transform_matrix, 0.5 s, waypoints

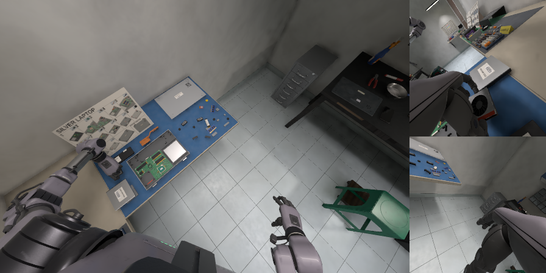R 230 -331 977, 0 0 -100, 100 0 0, 96, tips 15 -12 123, 26 105 124, 5 106 125, -16 106 122, -40 102 103. L 140 558 850, -1 -1 -100, 53 85 -1, 34, tips 14 -13 113, 24 -80 114, 5 -45 63, -12 -43 56, -28 -39 51. Base. Head 19 69. Camera 213 18 1709, 34 12 -93, 32 -95 0
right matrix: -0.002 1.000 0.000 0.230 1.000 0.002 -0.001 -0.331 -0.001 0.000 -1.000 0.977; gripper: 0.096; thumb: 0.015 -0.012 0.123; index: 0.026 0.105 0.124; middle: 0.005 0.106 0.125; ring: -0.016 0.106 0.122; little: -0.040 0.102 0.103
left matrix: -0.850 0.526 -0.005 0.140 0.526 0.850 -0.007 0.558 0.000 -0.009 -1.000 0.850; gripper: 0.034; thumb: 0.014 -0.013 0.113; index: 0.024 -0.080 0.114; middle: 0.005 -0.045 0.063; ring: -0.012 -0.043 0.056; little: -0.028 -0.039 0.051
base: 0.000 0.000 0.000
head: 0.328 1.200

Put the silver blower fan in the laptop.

right matrix: -0.003 1.000 0.000 0.230 1.000 0.003 -0.001 -0.330 -0.001 0.000 -1.000 0.976
left matrix: -0.996 0.087 -0.007 0.174 0.087 0.996 -0.011 0.519 0.006 -0.011 -1.000 0.879; gripper: 0.019; thumb: 0.016 -0.028 0.110; index: 0.023 -0.065 0.111; middle: 0.005 -0.044 0.063; ring: -0.012 -0.042 0.056; little: -0.027 -0.039 0.051
